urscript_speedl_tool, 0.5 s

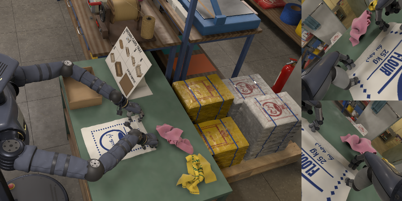R 142 1413 1017, 5 100 4, 81 -6 58, 32, tips 15 24 124, 23 71 125, 6 71 125, -10 41 66, -21 39 59. L 62 1413 1202, 10 100 1, -99 10 -10, 29, tips 15 -25 124, 24 -70 125, 6 -70 126, -10 -40 66, -21 -39 59. Base. Camera 2270, 8 72 69, 99 -11 0

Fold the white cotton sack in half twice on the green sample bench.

speedl(in_tool([-0.003, 0.007, 0.001, 0.03, 0.00, 0.00]), a=5) # right
rq_move(0) # right
set_thumb([0.000, -0.065, -0.010]) # right
set_index([0.000, 0.037, 0.000]) # right
set_middle([0.000, 0.037, 0.000]) # right
set_ring([0.000, 0.000, 0.000]) # right
set_little([0.000, 0.000, 0.000]) # right
speedl(in_tool([-0.003, -0.006, 0.000, -0.05, -0.01, 0.00]), a=5) # left
rq_move(1) # left
set_thumb([0.001, 0.068, -0.010]) # left
set_index([0.000, -0.039, 0.000]) # left
set_middle([0.000, -0.039, 0.000]) # left
set_ring([0.000, 0.000, 0.000]) # left
set_little([0.000, 0.000, 0.000]) # left
set_base([0.000, 0.000, 0.000])
